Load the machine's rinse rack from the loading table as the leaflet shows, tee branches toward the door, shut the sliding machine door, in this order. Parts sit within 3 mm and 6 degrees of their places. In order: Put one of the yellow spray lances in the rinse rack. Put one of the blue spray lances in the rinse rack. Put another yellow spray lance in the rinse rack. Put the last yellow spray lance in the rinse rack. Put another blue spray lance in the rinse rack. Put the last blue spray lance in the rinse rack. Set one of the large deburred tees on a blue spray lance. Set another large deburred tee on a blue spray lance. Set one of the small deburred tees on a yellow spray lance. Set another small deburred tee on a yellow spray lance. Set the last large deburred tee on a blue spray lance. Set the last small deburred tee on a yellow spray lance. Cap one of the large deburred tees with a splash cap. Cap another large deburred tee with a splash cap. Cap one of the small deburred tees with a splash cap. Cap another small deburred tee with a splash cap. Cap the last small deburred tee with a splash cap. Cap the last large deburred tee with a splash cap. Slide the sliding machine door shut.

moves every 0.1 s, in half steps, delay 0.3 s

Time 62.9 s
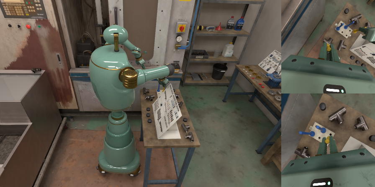C537 R564740600531590530570499428011e553653524 L513709629538591518543500410011e443647672

R452454468
R461458454500504500500
R476466443500506500500
R488472432499506502500e514470448
R497474427499506502500
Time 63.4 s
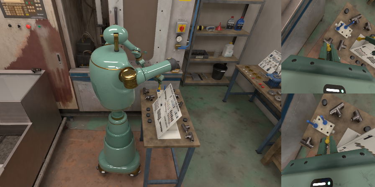C537 R553727593531590530570499428011e554638519 L513709629538591518543500410011e443647672

R499472425499508502500
R500470423498508499500
R498472423498508499500
R498474423499508502500
R496474422499508502500
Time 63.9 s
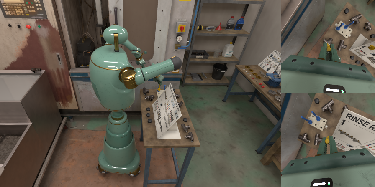C537 R550717575533590529566500425011e558629505 L513709629538591518543500410011e443647672

R496472422498508499500
R500474430498508499500
R500480441
R500488458499504502500
R501496475
